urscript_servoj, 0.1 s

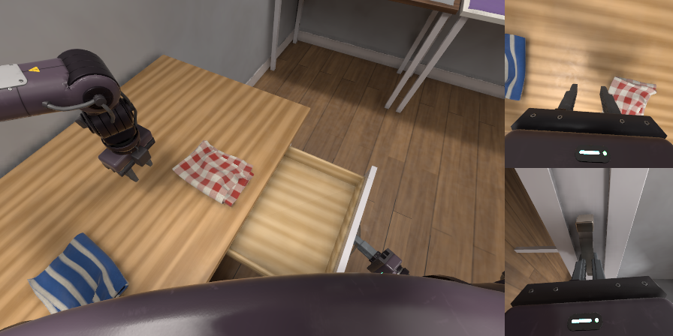R joints -10 37 -61 35 76 57 -5, 298 -358 720, 83 55 -11, 8 8 99, 10. L joints 106 46 -117 106 -76 -2 25, 475 249 964, 8 13 -99, 84 -54 0, 43. Torso joints 779. Base. Head -6 57. Camera 123 -7 1477, 54 -5 -84, -10 -100 0
servoj([-0.1832, 0.6533, -1.0593, 0.6076, 1.3247, 0.9911, -0.0903]) # right
rq_move(232) # right
servoj([1.8461, 0.8110, -2.0439, 1.8586, -1.3231, -0.0331, 0.4410]) # left
rq_move(155) # left
set_torso([0.779])
set_base([0.000, 0.000, 0.0000])
set_head([-0.0989, 0.9986])

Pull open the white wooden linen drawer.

servoj([-0.1954, 0.6513, -1.0200, 0.6027, 1.3009, 1.0181, -0.0772]) # right
rq_move(254) # right
servoj([1.8444, 0.8101, -2.0446, 1.8581, -1.3217, -0.0346, 0.4415]) # left
set_torso([0.780])
set_base([0.000, 0.000, 0.0001])
